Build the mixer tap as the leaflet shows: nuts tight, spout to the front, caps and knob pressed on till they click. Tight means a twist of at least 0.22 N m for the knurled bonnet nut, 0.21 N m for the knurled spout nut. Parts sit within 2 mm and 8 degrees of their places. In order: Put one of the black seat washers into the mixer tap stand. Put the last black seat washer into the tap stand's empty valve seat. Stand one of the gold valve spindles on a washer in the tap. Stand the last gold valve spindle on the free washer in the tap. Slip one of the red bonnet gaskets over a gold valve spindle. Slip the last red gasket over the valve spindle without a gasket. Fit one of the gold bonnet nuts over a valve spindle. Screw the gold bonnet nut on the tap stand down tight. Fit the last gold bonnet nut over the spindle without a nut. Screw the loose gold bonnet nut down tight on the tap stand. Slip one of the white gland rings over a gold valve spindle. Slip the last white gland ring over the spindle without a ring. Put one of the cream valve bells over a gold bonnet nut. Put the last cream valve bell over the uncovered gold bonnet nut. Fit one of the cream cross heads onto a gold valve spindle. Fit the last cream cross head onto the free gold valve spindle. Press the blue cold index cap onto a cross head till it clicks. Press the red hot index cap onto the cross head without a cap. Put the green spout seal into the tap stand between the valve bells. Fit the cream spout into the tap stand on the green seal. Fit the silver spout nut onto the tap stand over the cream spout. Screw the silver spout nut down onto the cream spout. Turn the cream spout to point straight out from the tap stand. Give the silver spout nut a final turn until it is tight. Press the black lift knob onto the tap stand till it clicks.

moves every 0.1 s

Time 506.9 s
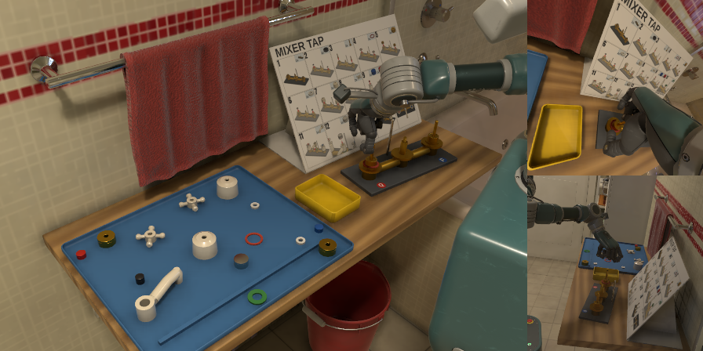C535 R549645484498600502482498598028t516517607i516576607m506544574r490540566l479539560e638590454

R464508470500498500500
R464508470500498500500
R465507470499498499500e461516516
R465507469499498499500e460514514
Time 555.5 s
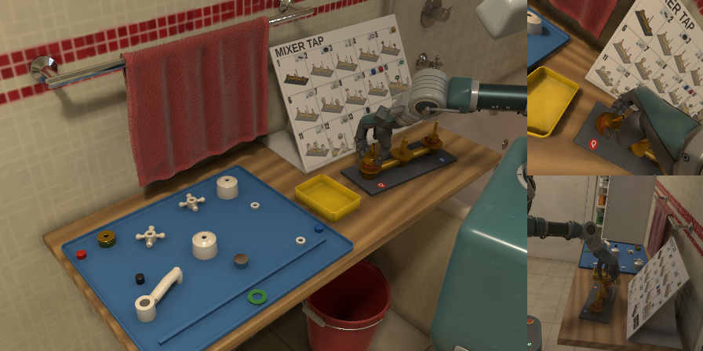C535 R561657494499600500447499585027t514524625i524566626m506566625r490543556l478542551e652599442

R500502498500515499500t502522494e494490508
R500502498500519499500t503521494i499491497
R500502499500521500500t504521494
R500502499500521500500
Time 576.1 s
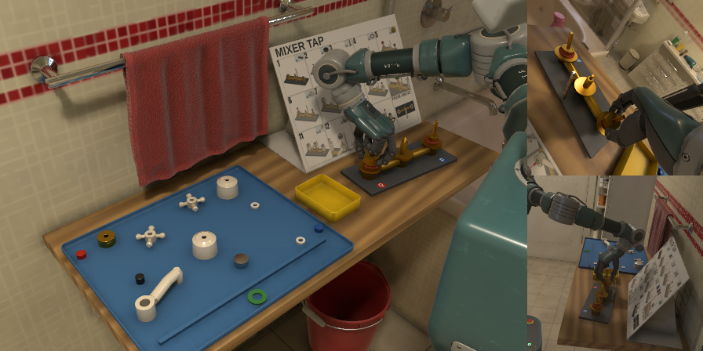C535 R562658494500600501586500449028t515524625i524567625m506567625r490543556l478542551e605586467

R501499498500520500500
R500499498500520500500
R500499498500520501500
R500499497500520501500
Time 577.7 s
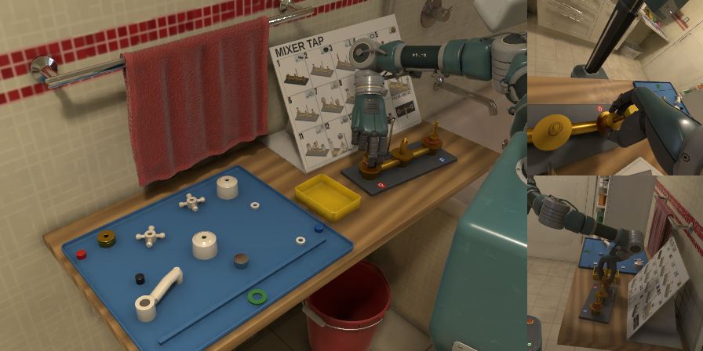C535 R562658494500600500493500400028t514524625i524567625m506567625r490543556l478542551e615589464

R500499498500520501500
R500499498500518500500t504514497i499495499m500497499
R500499498501517500500
R500499498501513501500
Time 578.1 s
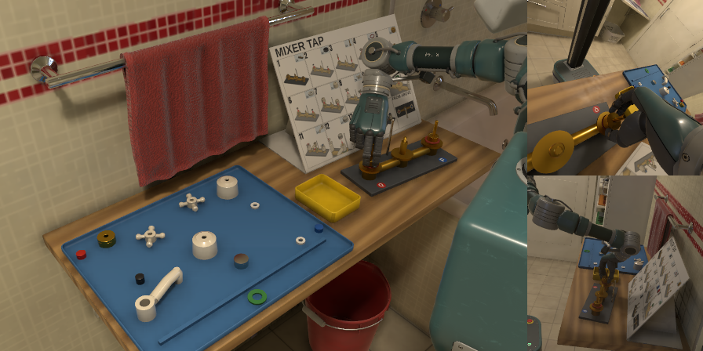C535 R562658494501600500468500405028t514524625i524567625m506567625r490543556l478542551e620589463

R500499498501510501500
R500499498
hold
R500499498500500501500
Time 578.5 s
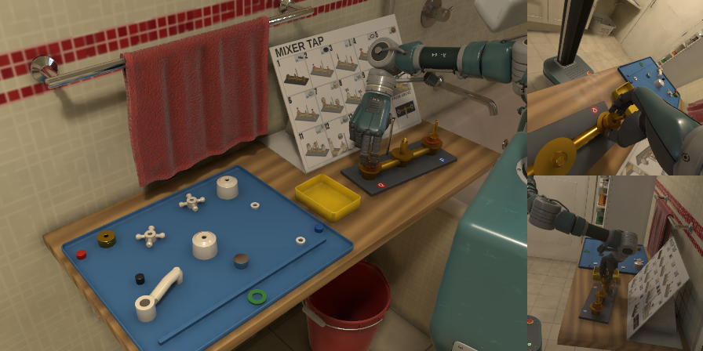C535 R562658494501600500459500409028t514524625i524567625m506567625r490543556l478542551e622589462

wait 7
Rt503511498i499496499m500498500
Rt501504500i500498500m500499500
Rt500499500i500501500m500501500
Rt500499500i500501500
Rt500499500i500502500m500502500
Rt500498500i500503500m500503500
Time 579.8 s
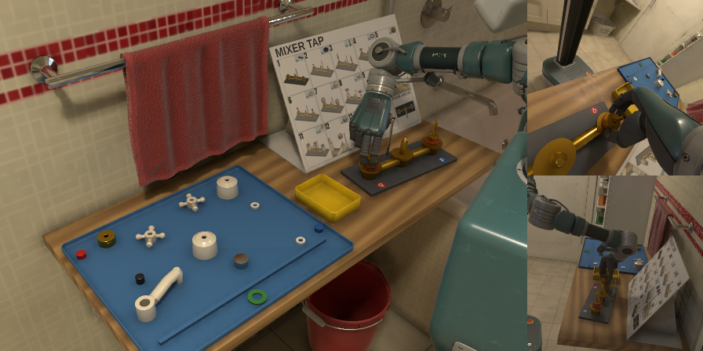C535 R562658494500600500459500409032t514522625i524568625m506568625r490543556l478542551e622589462

Rt500496500i500506500m500506500r500500501l500500501
Rt501495499i500507500m500506500r500498504l500499504
Rr500499504l500499503
Rt501499500m501503500r500498506l501498505
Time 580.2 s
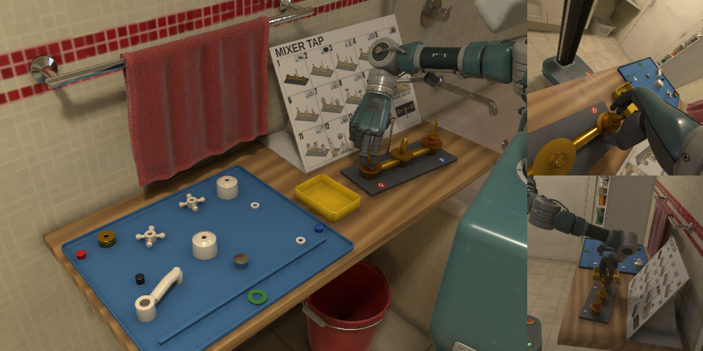C535 R562658494500600500459500409043t515517624i524575626m506575625r490541559l478541554e622589462

Rl500499503
R500499498500496500500t500501500r500500504l500500503
R500499498500492500500r500500502l500500502
R500499499500487500500r500500503l501499503e488497505
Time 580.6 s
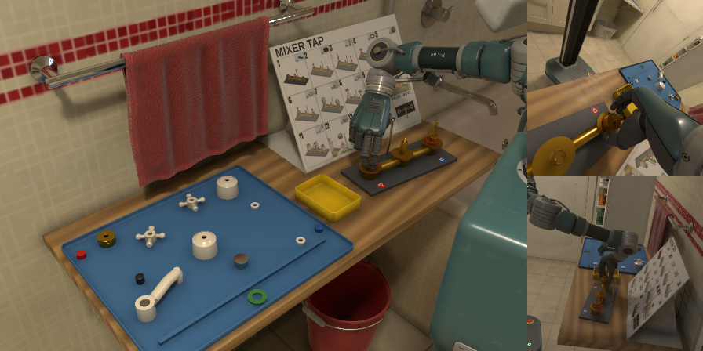C535 R562658494500600500464500407044t515518624i524576626m507576625r490541564l478540557e621589462

R500499499501483500500e484496507
R500499499501477500500
R501499498500473500500
R501499498500468499500
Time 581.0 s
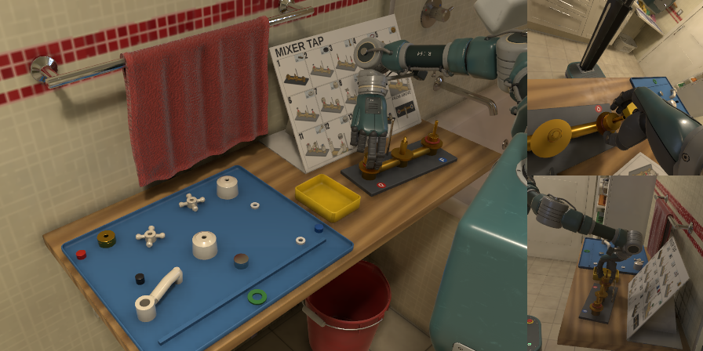C535 R562658494499600500494500400044t515518624i524576626m507576625r490540566l479539560e615588464

R500499498500465499500
R499500498500463499500
R500500498500463500500
R500499498500463500500
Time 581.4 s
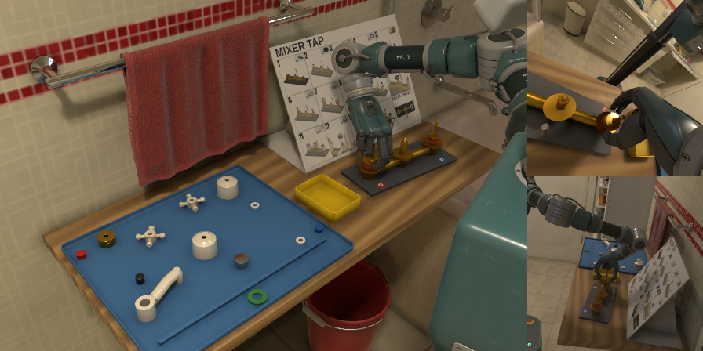C535 R562658494500600500543500410044t515518624i524576626m507576625r490540566l479539560e608588466

R500499499500464500500
R500499499501464499500
R500499499501463499500
R500499498500463500500
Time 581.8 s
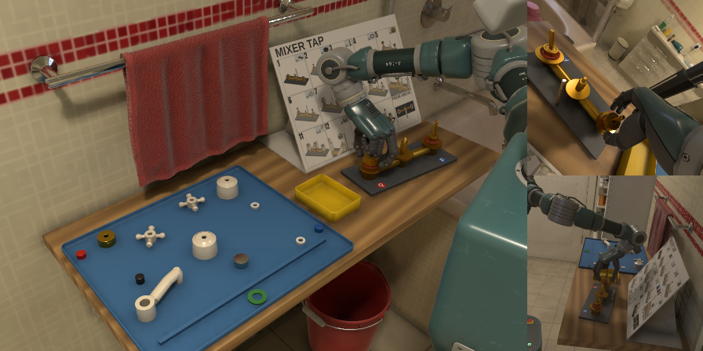C535 R562658494500600500582500443044t515518624i524576626m507576625r490540566l479539560e605587467

R500499498500463500500e501493499
R500499499500463500500e504492499
R500499499500463500500
R500499498500464500500
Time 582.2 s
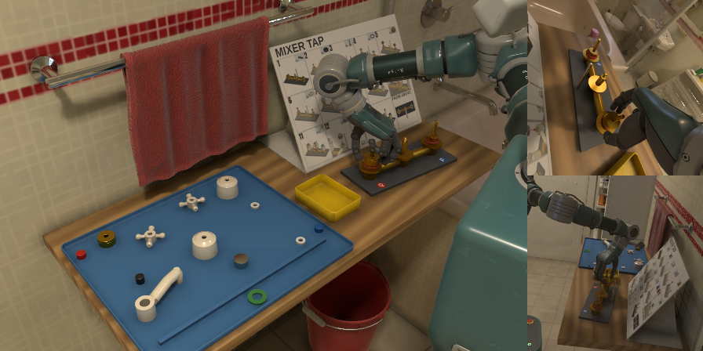C535 R561658494500600500600500492044t515518624i524576626m507576625r490540566l479539560e608585466

R501499498501464500500
R500499498501463500500
R500499498500463500500
R500499499500463500500
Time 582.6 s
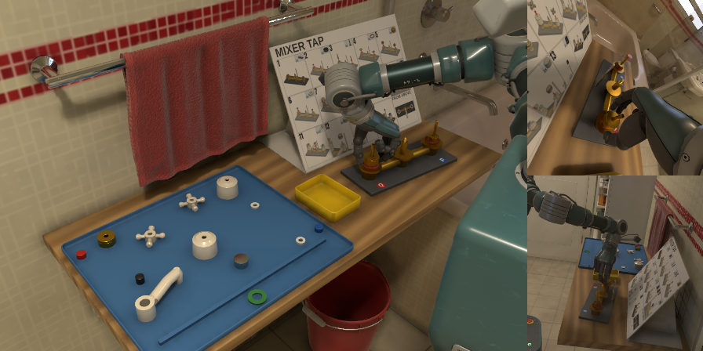C535 R562657494500600500591500542044t515518624i524576626m507576625r490540566l479539560e615585464

R501499499500464500500
R501500499500464500500
R500500499501463500500
R500500499501463500500
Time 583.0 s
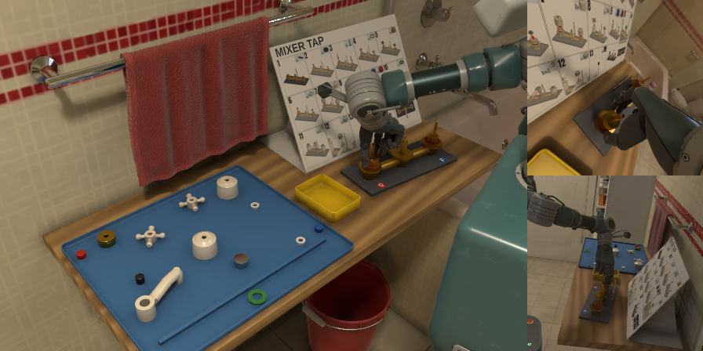C535 R562658494500600500558500582044t515518624i524576626m507576625r490540566l479539560e626587460

R500500498500463500500
R500500498500463500500
R501500498500463501500
R501499499500463501500
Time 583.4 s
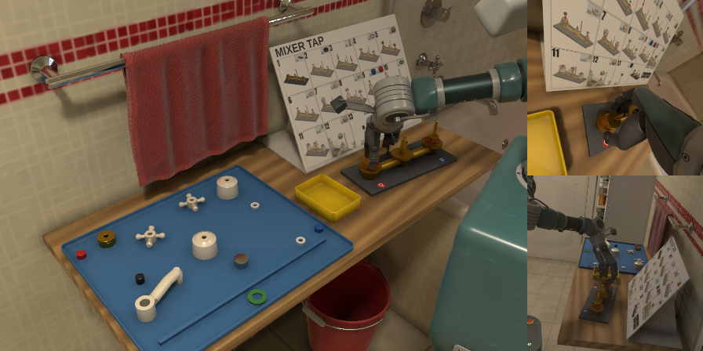C535 R562658494501600500509500600044t515518624i524576626m507576625r490540566l479539560e639590453

R501499499500464501500e530511476
R500499499500467500500e525510479
R500499499500470501500
R499499499500475501500
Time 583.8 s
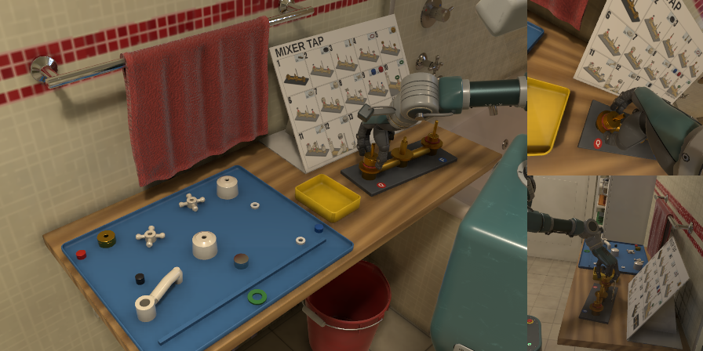C535 R562657494500600500462500593044t515518624i524576626m507576625r490540566l479539560e649594445

R500500500500480500500
R499499500500486500500
R500499500500490501500
hold
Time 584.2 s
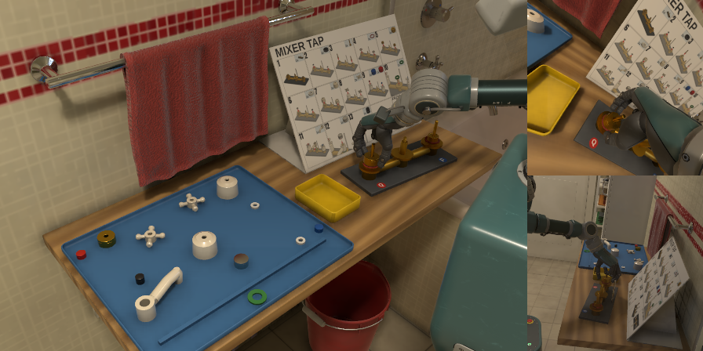C535 R561658494500600500443500582044t515518624i524576626m507576625r490540566l479539560e651594443

hold
hold
Rt500505500i500495500m500495500
hold
Ri500495500
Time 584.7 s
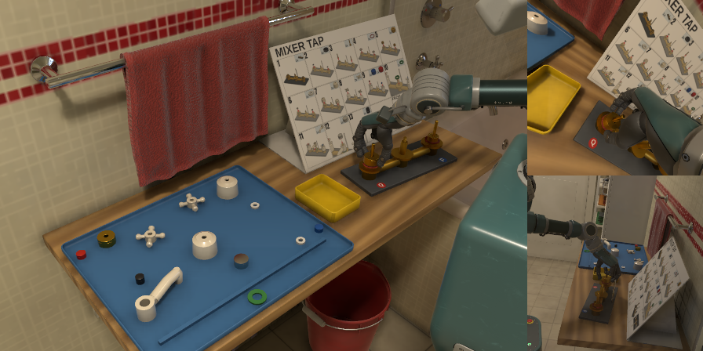C535 R561657494499600500442500581037t515521624i524573626m507573625r490540566l479539560e652594443

Rt500504500i500494500m500495500
Rt500504500i500494500
Rt500504500i500494500m500495500
Rt500499500i499499500m500498500
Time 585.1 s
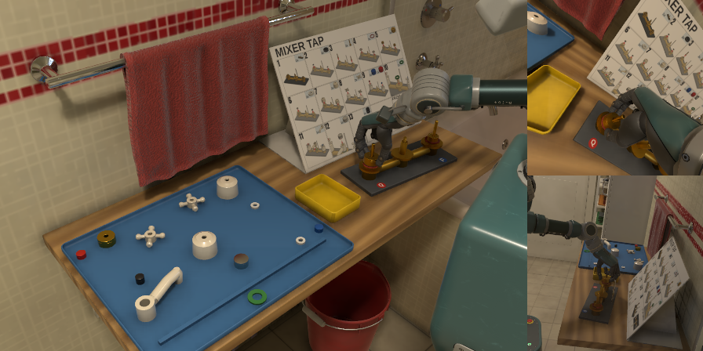C535 R561657494499600500442500581031t515522625i524568626m507568625r490540566l479539560e652594443

Rt500504499i499497499l500500499
Rt501509498i499495499m500497499r500500497l500500498
Rt501513497i499493498m500496498l501500497
Rr500500497
Ri499493498m499495498r500500497l501501497
Rt501512498
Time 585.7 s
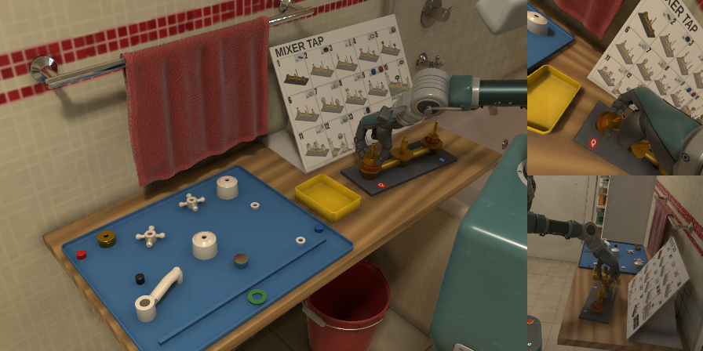C535 R561657494499600500442500581028t515524624i524567626m506568625r490540562l480539556e652594443

Rr500500497l500500498
Rr500500497l500500498
hold
Rr500501497l500501498
hold
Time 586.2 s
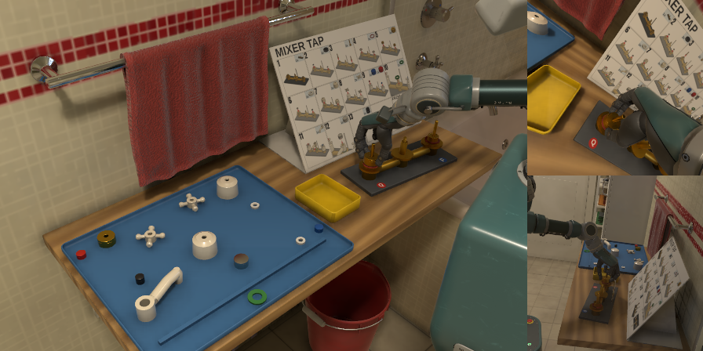C535 R561657494499600500442500581028t515525624i524567626m506568625r491541558l479540553e652594443

hold
R501500498r499501499l500501499
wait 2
R501500499500500499500i499492498r500501499l500501499
hold
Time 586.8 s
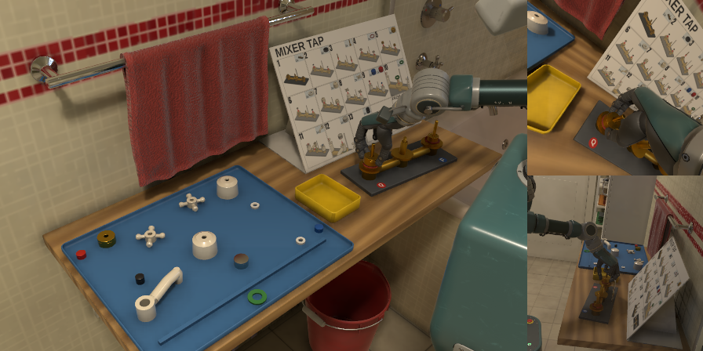C535 R561658494500600500441500581028t515525624i524567626m506568625r490542556l478542551e652594443

hold
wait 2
R500500499500503500500
R500500499500506500500
R500499499500511500500
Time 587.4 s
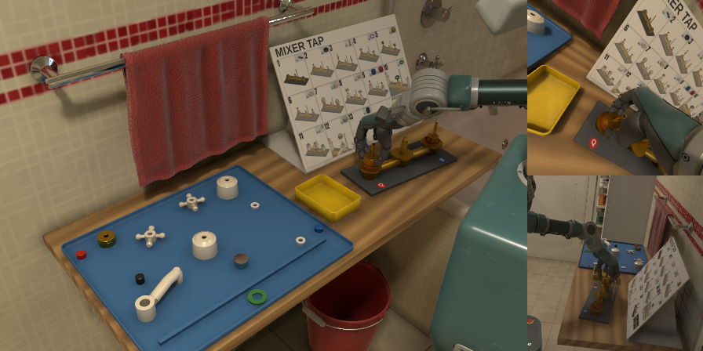C535 R561658494500600500445500583028t515525624i524567626m506568625r490542556l478542551e651594443

R500499499500515500500
R501500499501518500500
R501500499501520500500
R501500499500520500500
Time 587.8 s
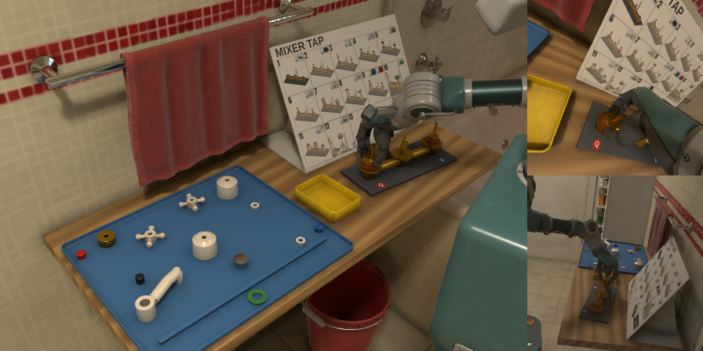C535 R561657494500600500466500594028t515525624i525567626m506568625r490542556l478542551e649593446

R501500499500520500500
R501500499500520500500
R501500498500520499500
R501500498500520499500
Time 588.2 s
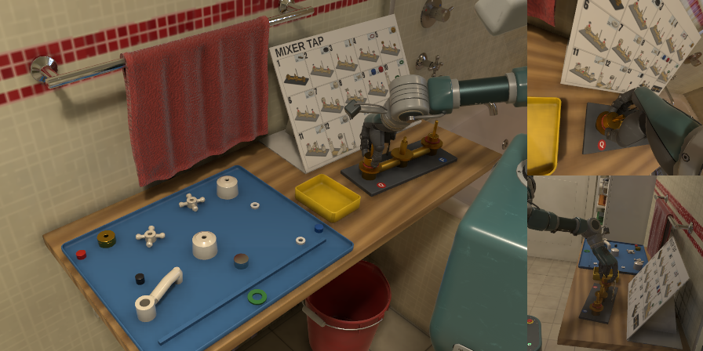C535 R562658494500600500493500600028t515525624i525567626m506568625r490542556l478542551e643591450

R501500499500520500500
R501500499500520500500
R501499499500520500500
R501500499500520499500
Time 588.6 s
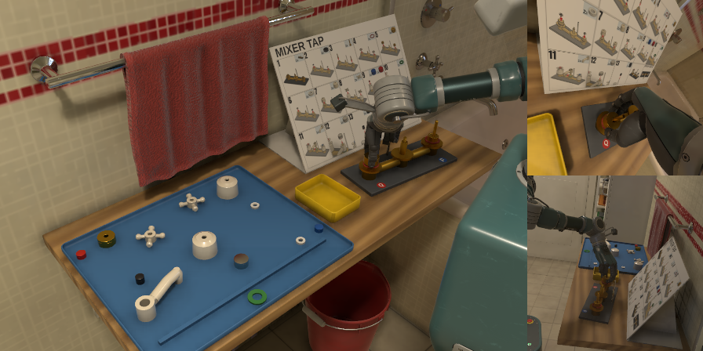C535 R562658494500600500521500598028t515525625i525567626m506567625r490542556l478542551e636589455

R501500498500520500500
R501500498500520500500
R501499498500520500500
R501499498500520499500
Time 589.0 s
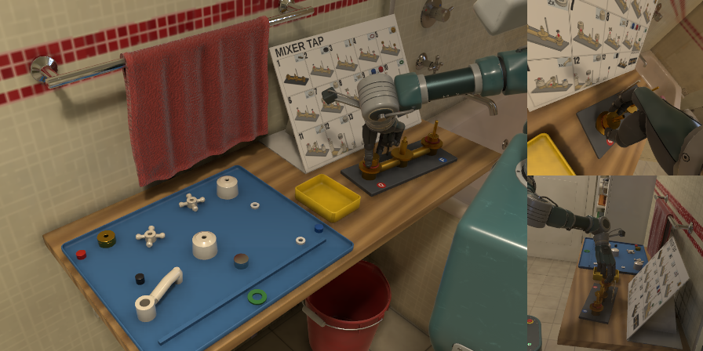C535 R562658494499600500548500588028t515525625i525567625m506567625r490542556l478542551e629587459

R501500498500520499500e481494508
R500499498500520500500e481494507
R500499498500520500500e483495507
R501499498500520500500e483497506
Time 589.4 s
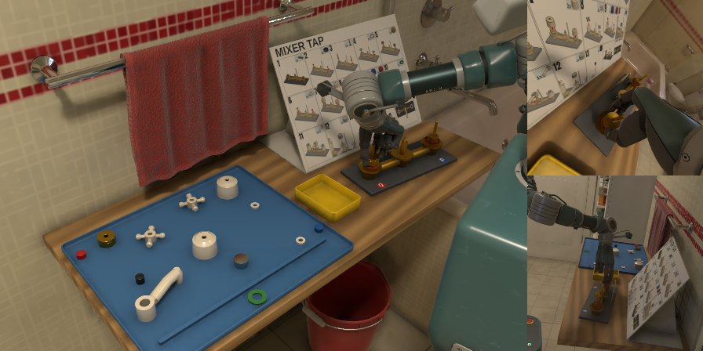C535 R562658494500600501570500571028t516525625i525567626m506567625r490542556l478542551e622585462

R501499499500520500500
R501499499500520500500t499512497i498492498m501496499
R500499498500519500500
R500500498500519500500
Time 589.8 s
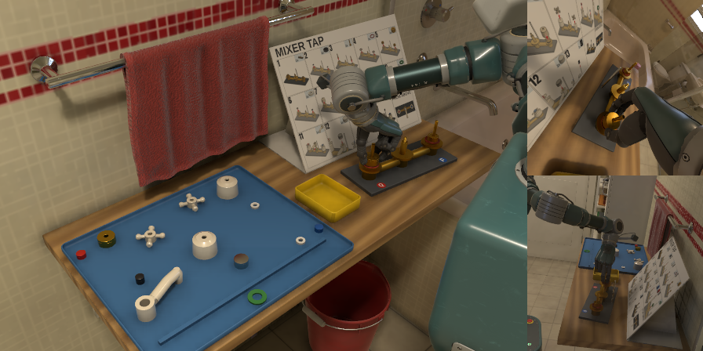C535 R562658494500600501587500549028t515524625i524567625m506567625r490542556l478542551e616585464

R500500498500520500500
R500500498499520500500
R500500498499520500500
R501500498500519500500
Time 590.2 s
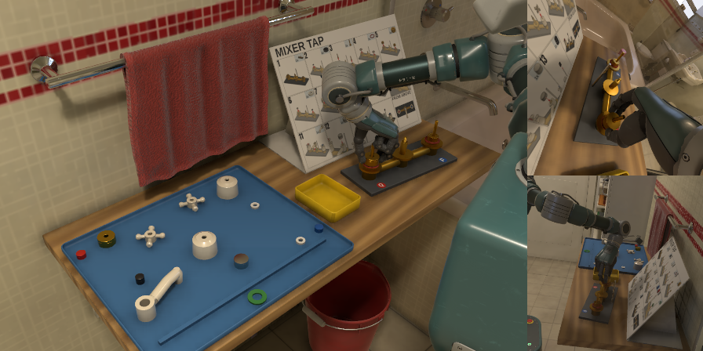C535 R562658494500600500597500522028t514524624i524567625m507567625r490542556l478542551e611585465

R501499498500517500500t502513497m500497499
R501499498500513500500
R501499498500509500500
R501499498500505500500
